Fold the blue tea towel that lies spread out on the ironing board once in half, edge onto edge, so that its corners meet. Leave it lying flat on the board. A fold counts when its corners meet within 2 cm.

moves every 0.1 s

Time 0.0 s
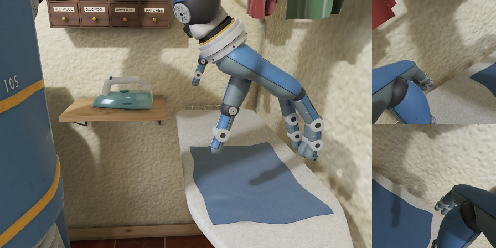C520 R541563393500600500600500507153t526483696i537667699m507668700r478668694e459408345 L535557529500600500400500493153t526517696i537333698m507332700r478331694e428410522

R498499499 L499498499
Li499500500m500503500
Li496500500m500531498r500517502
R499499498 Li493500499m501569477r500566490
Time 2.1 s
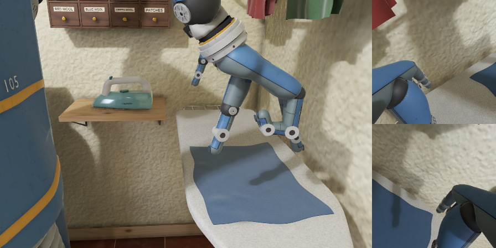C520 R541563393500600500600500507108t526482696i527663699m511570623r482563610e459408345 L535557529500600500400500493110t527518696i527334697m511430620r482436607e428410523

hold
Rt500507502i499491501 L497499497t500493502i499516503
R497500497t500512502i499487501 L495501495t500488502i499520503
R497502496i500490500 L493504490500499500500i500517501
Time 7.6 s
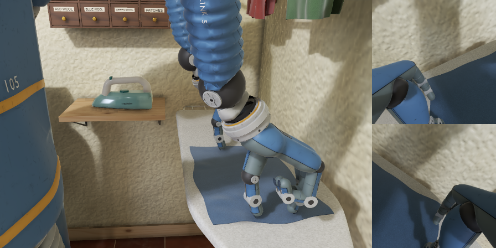C520 R552597386500600500599500512034t526533698i527616699m511570620r482565607e486437332 L543597474500600500404500471034t527467698i527383699m511430620r482436607e472429458

L499499500
hold
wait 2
R499500499 L499499499
R499501499 L499501499
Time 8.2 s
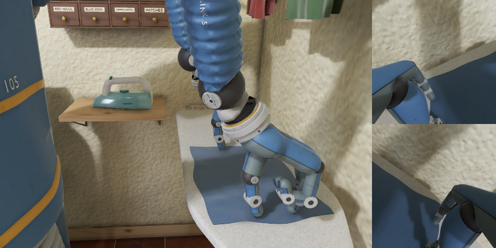C520 R552597386501600501599499512034t526533698i527616699m511570620r482565607e486437332 L543597474501600500404501471034t527467698i527383699m511430620r482436607e472429458

R499503499 L499503499
R499504499 L499504499
R499505499 L499504499
R499505499 L499504499
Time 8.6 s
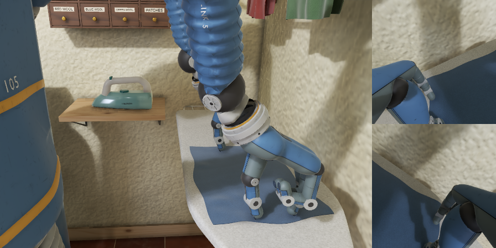C520 R553599386501600501599499512034t526533698i527616699m511570620r482565607e487438332 L543598474501600500404500471034t527467698i527383699m511430620r482436607e472430458

R499505499 L498504500
Ri499501500 Lt500501500
hold
Lt500501501
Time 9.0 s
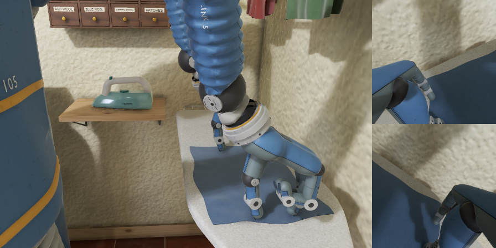C520 R553599386500600501599500512034t526532698i527616699m511570620r482565607e487439332 L543599474500600500404500471034t527467698i527383699m511430620r482436607e473431458

Ri499502501
L498504499
Li499500501
R497504499 L498504499501500500500
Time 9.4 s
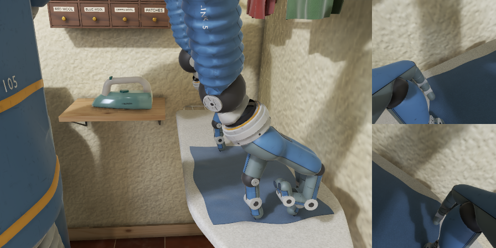C520 R553599386501600501599499512034t526532698i527615700m511570619r482565607e487439332 L543598474500600500404500471034t526467698i527384699m511430620r482436607e473431458

Ri499503500 L498503499
R498503499t500502500i499504500
L497502500i500498500
R498502499
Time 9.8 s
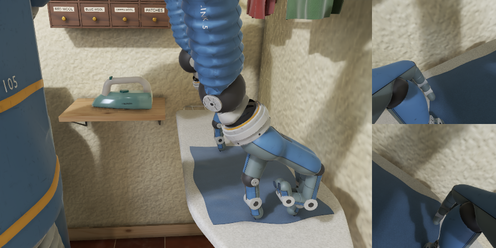C520 R553599386500600501599500512034t526533698i527616700m511570620r482565607e487439332 L543598474500600500404500471034t526467698i527384700m511430620r482436607e473431457

Rt501501500 Li499497500
hold
Ri499504501 Lt500501499
hold
hold
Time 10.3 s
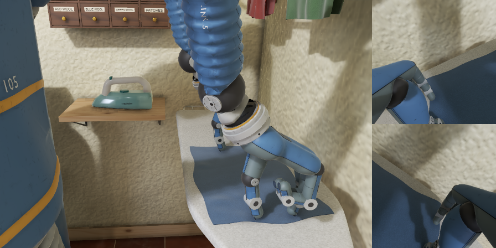C520 R553599386501600501599499512034t526533698i527616700m511570620r482565607e487438332 L543598474500600500404501471034t527467697i527384700m511430620r482436607e473431458

Li499497500
hold
Lt499500501
Rt500506500i500495500 L498502500t499496500i500504500
Ri501494500
Ri501493500 Lt500495500i501505500
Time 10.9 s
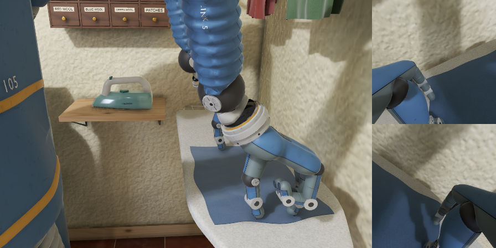C520 R553598386501600501599499512030t526536698i527615700m511570619r482565607e487439331 L543598474500600500404501471032t526465698i527384700m511430620r482436607e473431458

R498503499t500505500i501493500 L497502499500500501500i501505500
Rt500505500i501492500 L497502499t500495500
Ri501492499 Lt500501500i500506500
R496504499t500505500i501491499 L497503499t500502500
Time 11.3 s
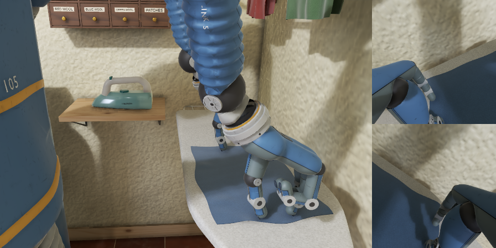C520 R553598386501600501599499512024t526540698i528610701m511570620r482565607e487439331 L544598474501600500404501471028t526462698i527386700m511430620r482436607e473430457

Rt500505500i501492500 L497503499i500506500
Rt500505500i500494500 Li501507499
R497503499t500506500i500499500 Li501508499
Rt500505500i500500499
